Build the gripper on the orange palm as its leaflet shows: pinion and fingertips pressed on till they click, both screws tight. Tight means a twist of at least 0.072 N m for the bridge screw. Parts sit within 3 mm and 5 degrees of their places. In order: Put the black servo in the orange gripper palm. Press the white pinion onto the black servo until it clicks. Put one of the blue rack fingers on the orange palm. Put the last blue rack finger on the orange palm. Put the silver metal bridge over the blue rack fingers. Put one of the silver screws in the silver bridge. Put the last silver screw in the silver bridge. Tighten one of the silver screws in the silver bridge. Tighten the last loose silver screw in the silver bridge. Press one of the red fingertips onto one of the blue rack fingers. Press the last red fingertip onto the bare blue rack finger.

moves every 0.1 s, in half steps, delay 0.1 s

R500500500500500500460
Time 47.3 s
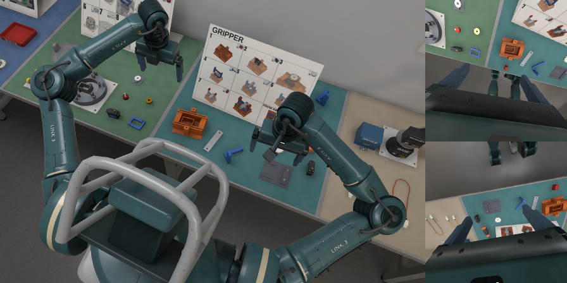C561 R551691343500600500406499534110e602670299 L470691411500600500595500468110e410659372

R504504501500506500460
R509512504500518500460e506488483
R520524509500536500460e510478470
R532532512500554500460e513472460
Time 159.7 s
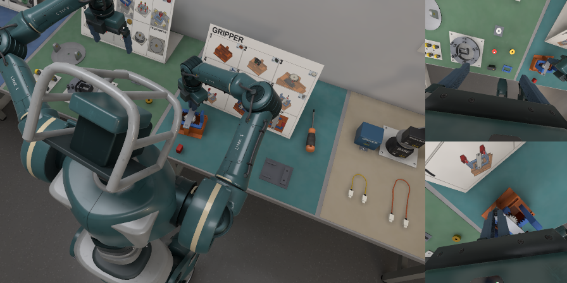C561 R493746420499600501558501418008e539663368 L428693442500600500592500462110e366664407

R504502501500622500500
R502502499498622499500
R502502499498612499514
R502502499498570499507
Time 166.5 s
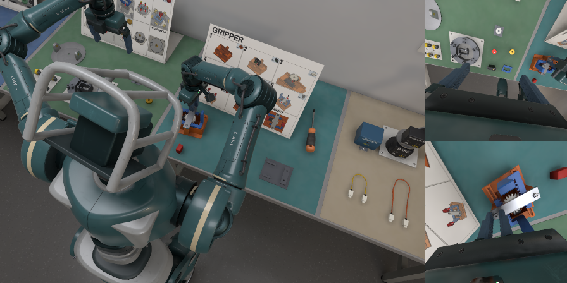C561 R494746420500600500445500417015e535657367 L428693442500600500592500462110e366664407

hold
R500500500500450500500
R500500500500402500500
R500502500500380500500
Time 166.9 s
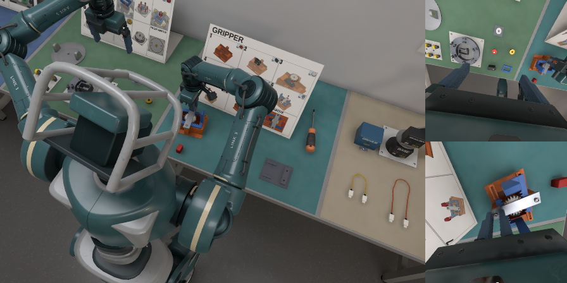C561 R493746420500600501466500406015e536658367 L428693442500600500592500462110e366664407

R500500500500380500500
R500500500500378500500
R499500502500380500500
R499500502500378500500
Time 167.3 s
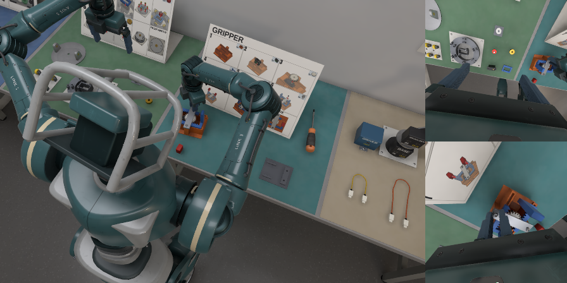C561 R493746420500600501551501414015e540663368 L428693442500600500592500462110e366664407

R500500500500380500500
R500500500500380500500
R500500500500380500500e506512500
R500500500500378500500
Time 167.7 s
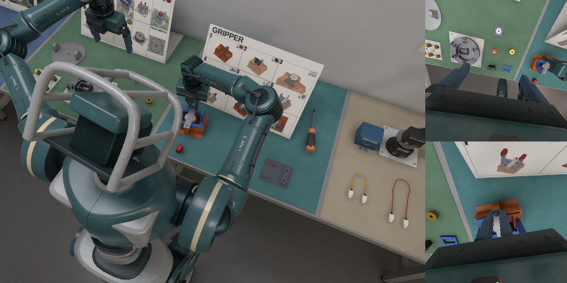C561 R493746420500600500599500485015e542668368 L428693442500600500592500462110e366664407

R500500500500378500500
R500500500500380500500
R499500502500378500500
R498500501500378500500
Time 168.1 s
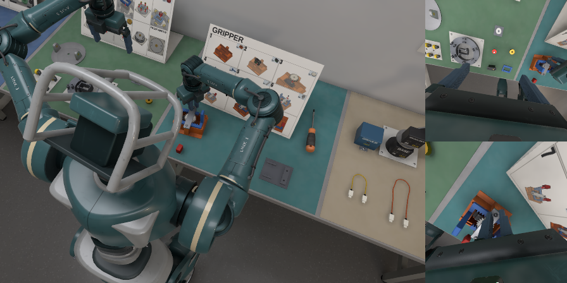C561 R494746420500600501574500567015e544671368 L428693442500600500592500462110e366664407

R500500500500380500500
R500500500500380500500e504508499
R500500500500378500500
R500500500500378500500
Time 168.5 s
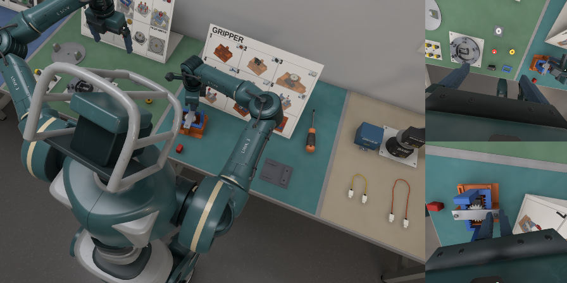C561 R493746420500600501495499600015e545674368 L428693442500600500592500462110e366664407

R500500500500378500500
R500500500500380500500
R500500500500380500500
R500500500500378500500
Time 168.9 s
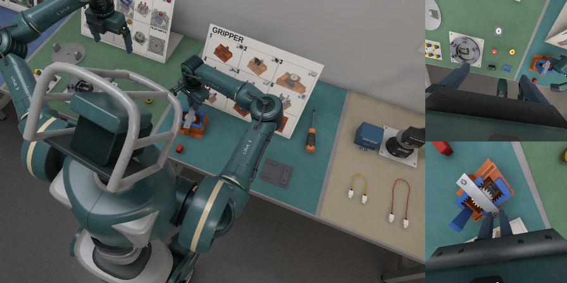C561 R493746421500600501420499560015e546677368 L428693442500600500592500462110e366664407

R500500500500378500500e497504503
R500500500501380498500
R500500500501388498485
R500500500500428500500
